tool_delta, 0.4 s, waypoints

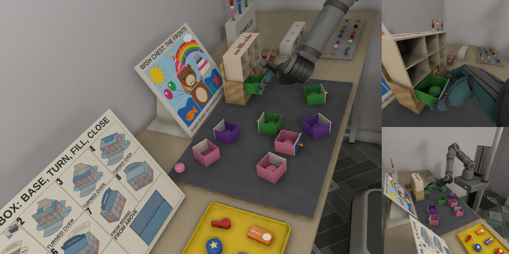R 120 598 955, -63 71 32, 44 -1 90, 48, tips 12 5 105, 18 65 106, 3 65 106. Base. Camera 677, -12 61 79, 98 19 0

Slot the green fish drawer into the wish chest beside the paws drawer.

R507501508500500499485t500510500i501494500m500497499
